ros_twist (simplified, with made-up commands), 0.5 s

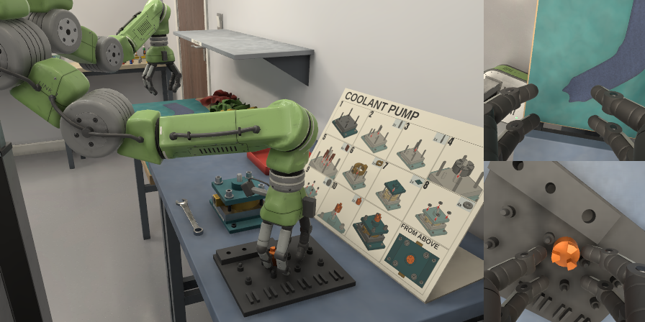R 532 -279 27, 0 0 -100, 66 75 0, 36, tips 19 -26 147, 18 26 147, -18 25 147, -18 -26 147. L 296 560 170, 0 0 -100, 92 39 0, 55, tips 19 35 146, 18 -36 146, -18 -35 147, -18 35 146. Base. Camera 369 -899 481, 13 92 -38, 99 -14 -1

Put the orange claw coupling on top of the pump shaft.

right_twist: {linear: {x: -0.001, y: 0.001, z: 0.004}, angular: {x: 0.00, y: 0.00, z: 0.02}}
right_gripper: {position: 0.029}
right_thumb: {thumb_x: 0.001, thumb_y: 0.011, thumb_z: 0.002}
right_index: {index_x: 0.000, index_y: -0.013, index_z: 0.000}
right_middle: {middle_x: 0.000, middle_y: -0.009, middle_z: 0.001}
right_ring: {ring_x: 0.000, ring_y: 0.009, ring_z: 0.001}
left_twist: {linear: {x: 0.000, y: 0.000, z: 0.000}, angular: {x: 0.00, y: 0.00, z: 0.00}}
left_gripper: {position: 0.055}
left_thumb: {thumb_x: 0.000, thumb_y: 0.000, thumb_z: 0.000}
left_index: {index_x: 0.000, index_y: 0.000, index_z: 0.000}
left_middle: {middle_x: 0.000, middle_y: 0.000, middle_z: 0.000}
left_ring: {ring_x: 0.000, ring_y: 0.000, ring_z: 0.000}
cmd_vel: {linear: {x: 0.000, y: 0.000}, angular: {z: 0.000}}
